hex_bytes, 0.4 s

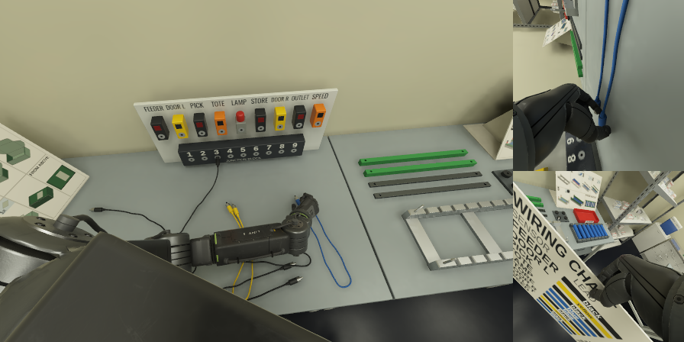R 758 261 -137, -16 98 -10, 80 19 56, 0, tips 13 33 104, 18 43 105, 3 42 104, -10 40 102, -23 41 92. L 140 673 345, -26 67 70, -93 3 -37, 13, tips 12 -21 104, 13 -58 105, 5 -36 62, -9 -34 55, -18 -33 50. Base. Head 23 54. Camera 1534, 0 81 58, 100 0 0

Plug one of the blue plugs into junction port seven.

800800800800800800FFF8008008008008008008008008008008008008008008007FF80B7FE800800800EB37F97C27FB801834800800800800800800800800800800800800800800800
